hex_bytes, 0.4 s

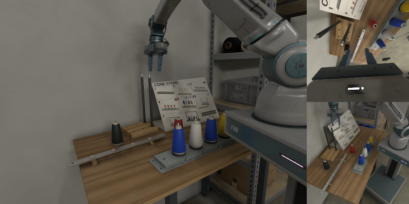R 5 37 878, -10 98 -17, 82 -1 -57, 44. Base. Camera 392, -1 23 97, 100 5 0

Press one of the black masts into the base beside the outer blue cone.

95A5E77AC8598399EB99C800800800
